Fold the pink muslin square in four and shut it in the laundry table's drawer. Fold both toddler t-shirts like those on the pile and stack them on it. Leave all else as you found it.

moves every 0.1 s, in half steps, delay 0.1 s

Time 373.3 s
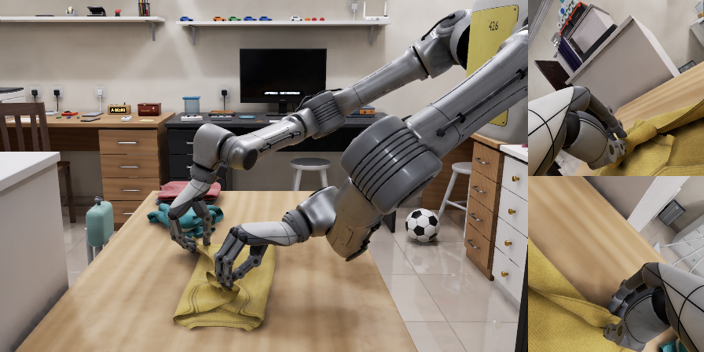C515 R461617527529596503406529484018t516534634i525568636m506568635r489569631e540550586 L486613473452585481578552534000t518454632i525440635m507440634r489444632e544545414

R506508502499502512500 Lt500492497
R504506501497500510500t500502500i500499500r500497500 Lt500492497
R504502501498500509500t501507498i499496499m500498499r500493500 Lt500492497
R503502502499500507500t501513497i499493498m500497499 Lt500492497
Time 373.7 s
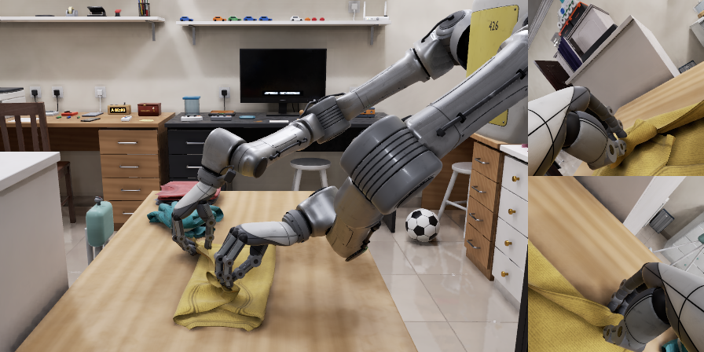C515 R461619527521598501403521485018t516534634i525568636m506568635r489568631e544553590 L486613473452585481578552534000t518454632i525440635m507440634r489444632e544545414

R502500501499500507500t501514496i499492498m500496499 Lt500492497
R500500500498500506500t500510497 Lt500492497
R500498500499500504500t500506498m500498499r500499500 Lt500492497
R502498501499500504500t499505499i500497499m500498500r500498500 Lt500492497
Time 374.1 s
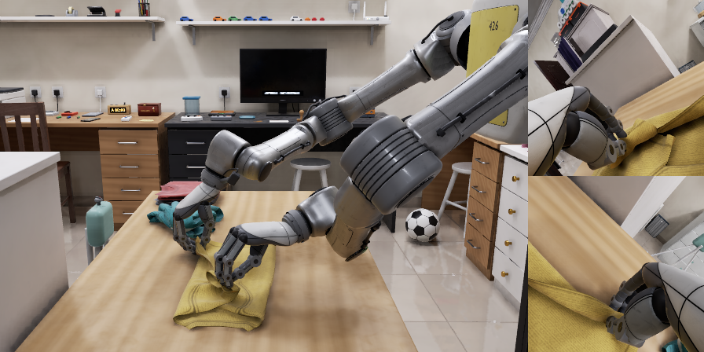C515 R461619527517599500403517485001t518546631i524562634m506565634r489563631e545555591 L486613473452585481578552534000t518454632i525440635m507440634r489444632e544545414

Rt499505499 Lt500492497
Rt500505499i499496499m500498500 Lt500492497
R501498498t500505498i499495499m500497500r500498500 Lt500492497
Rt500506498 Lt500492497
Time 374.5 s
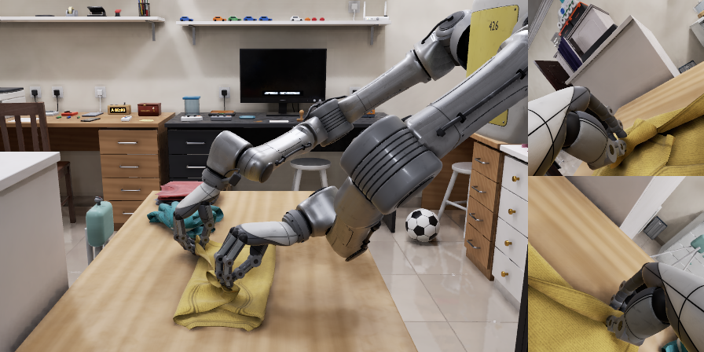C515 R461619527515599500402515485000t518547632i524562634m506563634r489561631e546556592 L486613473452585481578552534000t518454632i525440635m507440634r489444632e544545414

Rt500506498i500494498 Lt500492497
R503496502500502503500t500507498m500498499r500499500 Lt500492497
R505494504499502507500t500507498i499494498r500499500 Lt500492497
R508490503499502512500t500507497m500497499e507504513 Lt500492497
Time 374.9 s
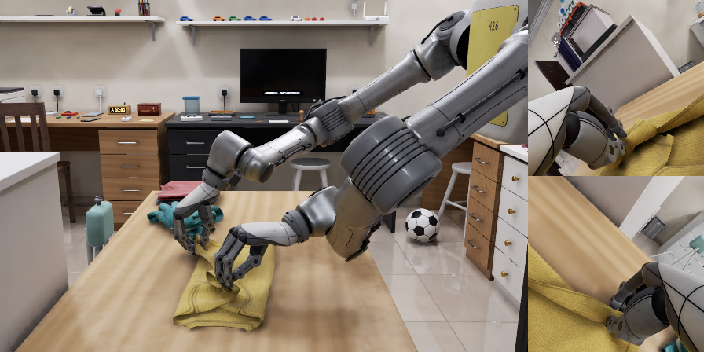C515 R461619527514599500402514486000t518546632i525561635m506562635r489559631e546556592 L486613473452585481578552534000t518454632i525440635m507440634r489444632e544545414

R510484503498504516500t500507497r500499500 Lt500492497
R514482505498506519500t500507497i499493498 Lt500492497
R514482508497506520500t500507497 Lt500492497
R512484507497506520500t500508497 Lt500492497
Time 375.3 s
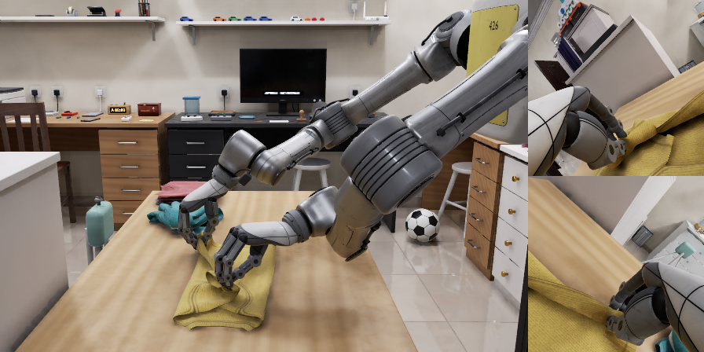C515 R462615528502600499401502489000t518546632i524561635m506561635r489558631e549558597 L486613473452585481578552534000t518454632i525440635m507440634r489444632e544545414

R512488504498506516500t500508497 Lt500492497
R508492503499504512500t500508497 Lt500492497
Rt500508497 Lt500492497
R502496501500500503500t500508497 Lt500492497
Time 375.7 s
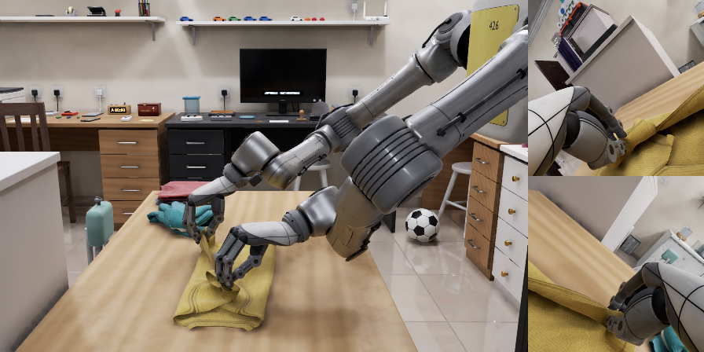C515 R463613529491600497401491492000t518546632i525561635m506561635r489558631e554562600 L486613473452585481578552534000t518454632i525440635m507440634r489444632e544545414

Rt500508497 Lt500492497
Rt500508497 Lt500492497
Rt500508497 Lt500492497
Rt500508497 Lt500492497
Rt500508497 Lt500492497
Rt500508497 Lt500492497
Rt500508497 Lt500492497
Rt500508497 Lt500492497
Rt500508497 Lt500492497
Rt500508497 Lt500492497
R500500500500500497500t500508497 Lt500492497
R497504500499500494500t500508497 Lt500492497
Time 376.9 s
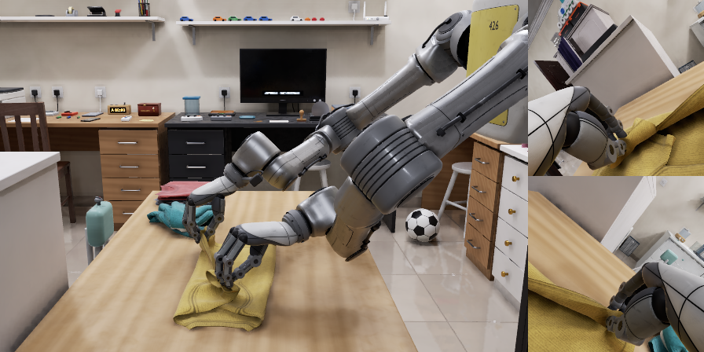C515 R463613529491600497401491492000t518546632i525561635m506561635r489558631e554562600 L486613473452585481578552534000t518454632i525440635m507440634r489444632e544545414

R492508501501500493500t500508497 Lt500492497
R488510503501500488500t500508497 Lt500492497
R487512500503500487500t500508497 Lt500492497
R489512501501500486500t500508497 Lt500492497
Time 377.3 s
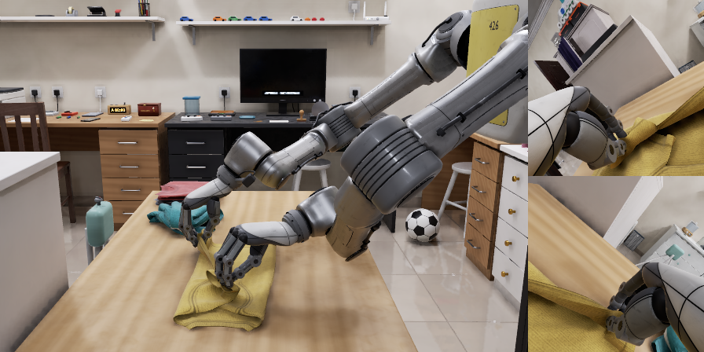C515 R461615530498600498400498492000t518546632i525561635m506561635r489558631e552561598 L486613473452585481578552534000t518454632i525440635m507440634r489444632e544545414

R490508500501500488500t500508497 Lt500492497
R492504501500500490500t500508497 Lt500492497
R496502499500500490500t500507498i499494498 Lt500492497
R499500502502500491500t499502500i500497499m500499500r500502500 Lt500492497
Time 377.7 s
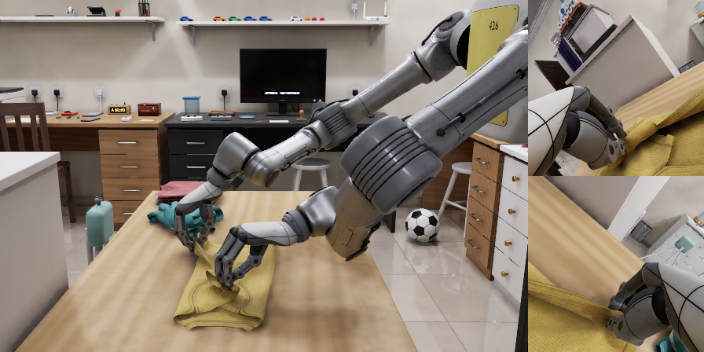C515 R459618530507600498401507492000t518546632i524561635m506561635r489558631e548558594 L486613473452585481578552534000t518454632i525440635m507440634r489444632e544545414

R502498501501500493500t498493501i500503500m500503500r500506500 Lt500492497
R502496501499500494500t498490502i500504501m500504501r500508500 Lt500492497
R500494500501500496500t498491502i500504501r500505500 Lt500492497
R500494500501500496500t499492501i500506501m500505501r500506500 Lt500492497
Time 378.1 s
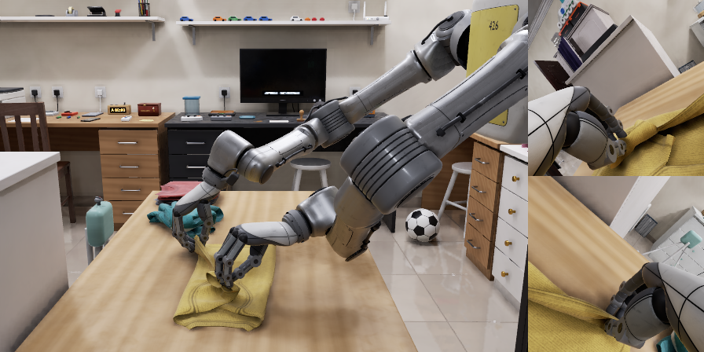C515 R459618530512599499401512492009t517539634i525564635m506564635r489564631e547556593 L486613473452585481578552534000t518454632i525440635m507440634r489444632e544545414

R503494500502500494500m500504500e488486493 Lt500492497
R503492502501500493500i500503500 Lt500492497
R502490504 Lt500492497
R502490501501500496500 Lt500492497
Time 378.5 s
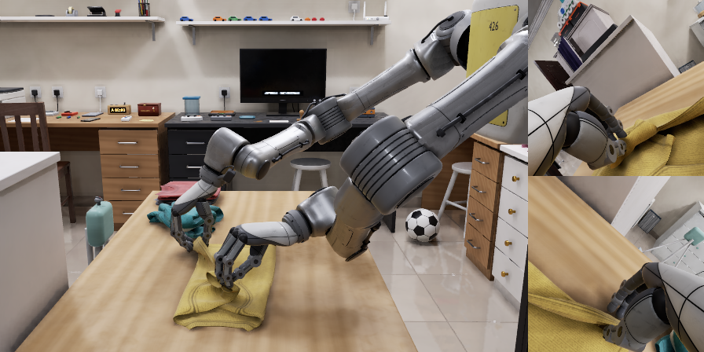C515 R459617530517599499402517492019t516533634i525568636m506568635r489569631e545554592 L486613472452585481578552534000t518454632i525440635m507440634r489444632e544545414

R503492500 Lt500492497
Lt500492497
R502498501 Lt500492497
Lt500492497
Lt500492497
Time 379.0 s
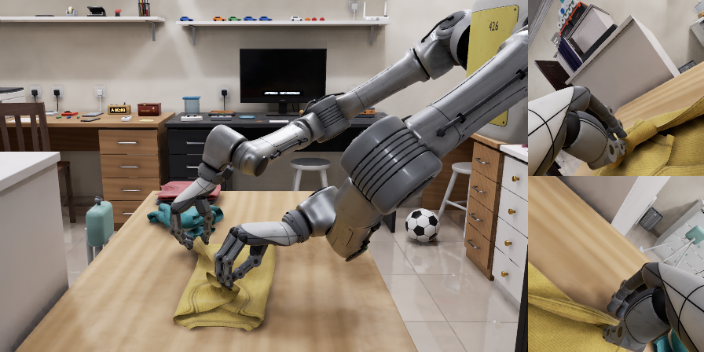C515 R459616530518598500402518492019t516533634i525568636m506568635r489569631e544553592 L486613472452585481578552534000t518454632i525440635m507440634r489444632e544545414

Lt500492497
Lt500492497
R503498502499500504500t500499500i500501500m500501500r500501500 Lt500492497
R505500506497496513500 Lt500492497
R504504511497494520500t500498500i500502500m500502500r500502500 Lt500492497
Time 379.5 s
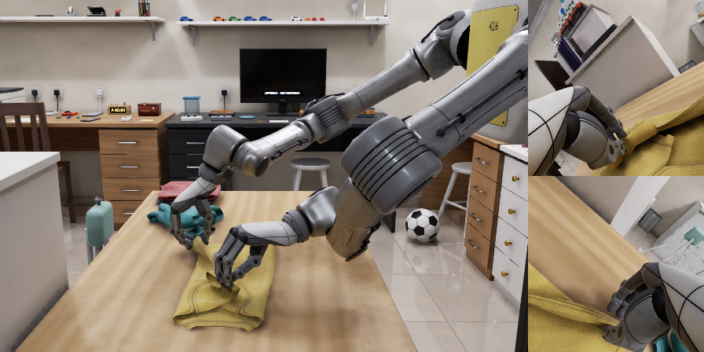C515 R459616530516599499402516492020t516533634i525569636m506569635r489570631e544553592 L486613472452585481578552534000t518454632i525440635m507440634r489444632e544545414

R506504515495492529500 Lt500492497
R508506516494492533500t500498500i500502500m500502500r500502500 Lt500492497
R509508515494490533500t500498500 Lt500492497
R507508513495492529500i500502500m500502500r500502500 Lt500492497
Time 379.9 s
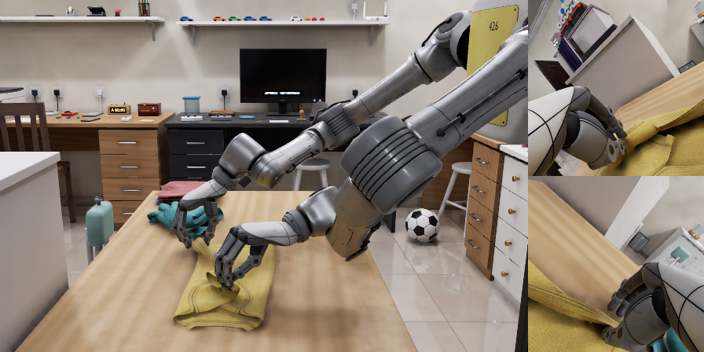C515 R459617533495600497401495486024t515531634i525571636m506571635r489572631e551559600 L486613473452585481578552534000t518454632i525440635m507440634r489444632e544545414

R505506509497494523500t500498500 Lt500492497
R504504505499496514500 Lt500492497
R503500502498498506500 Lt500492497
Lt500492497
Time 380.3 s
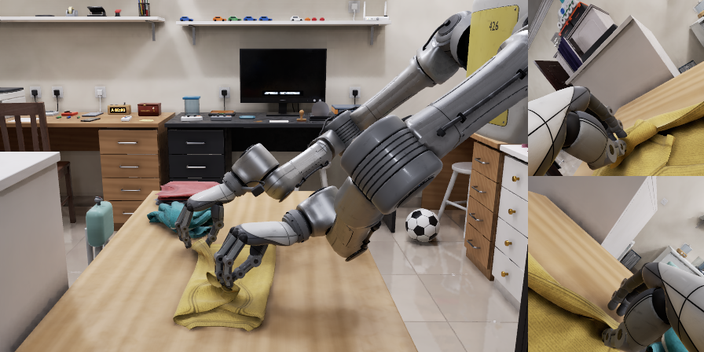C515 R459618534482598495404481482027t515529634i525572636m507573635r489573631e558565604 L486613473452585481578552534000t518454632i525440635m507440634r489444632e544545414

Lt500492497
Rt500503500i500497500m500497500r500497500 Lt500492497
Rt500505499i500496499m500498499r500494500 Lt500492497
Rt500501500i500498500m500499500r500499500 Lt500492497
Rt500503500i500497500m500497500r500498500 Lt500492497
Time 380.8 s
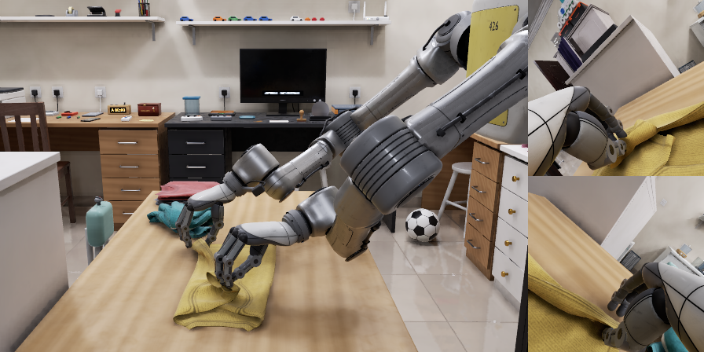C515 R459618534481598494404480482023t515531634i525570636m506571635r489570631e559565604 L486613473452585481578552534000t518454632i525440635m507440634r489444632e544545414

Rt500502500i500499500m500499500r500496500 Lt500492497
Rt500499500r500499500 Lt500492497
Rt500501500i500499500m500498500r500499500 Lt500492497
Rt500505499i500497499m500498500r500497500 Lt500492497
Rt500501500i500499500m500500501r500499500 Lt500492497
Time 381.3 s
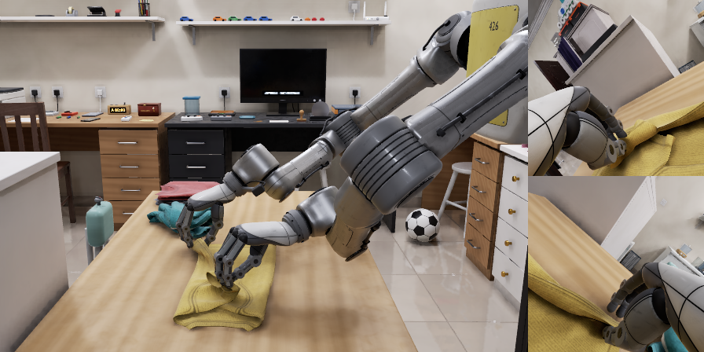C515 R459618534481598494404480482020t515532634i525568635m506569635r489568632e559565604 L486613473452585481578552534000t518454632i525440635m507440634r489444632e544545414

Rt500501500i500499500m500499500 Lt500492497
Rt500504499i500498499r500498500 Lt500492497
R501498498t500501500i500499500m500497499r500499500 Lt500492497
Rm500499500r500497500 Lt500492497
Rt500504499i500498500m500498499r500497500 Lt500492497
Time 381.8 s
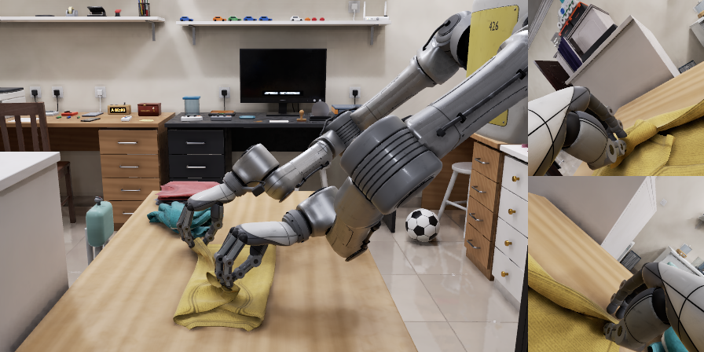C515 R459618534481598494404481482013t516537633i525565634m506567635r489565632e559565604 L486613473452585481578552534000t518454632i525440635m507440634r489444632e544545414

Rt501510497i499494498m500497499r500496500 Lt500492497
Rt501512496i499493498m500496499 Lt500492497
Rt500509497 Lt500492497
R500498500t499505499 Lt500492497
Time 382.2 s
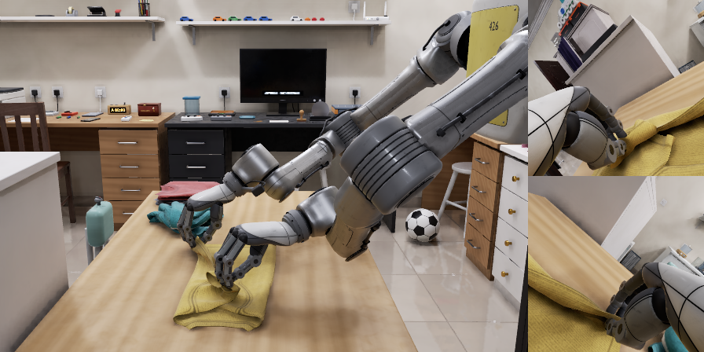C515 R459618534481598494404480482001t518544631i524560634m506563634r489561632e558565604 L486613473452585481578552534000t518454632i525440635m507440634r489444632e544545414

Rt499504499i500497499r500499500 Lt500492497
R500496500t499505499i500496499m500499500 Lt500492497
Rt500505499m500498500r500498500 Lt500492497
Rt500505499 Lt500492497
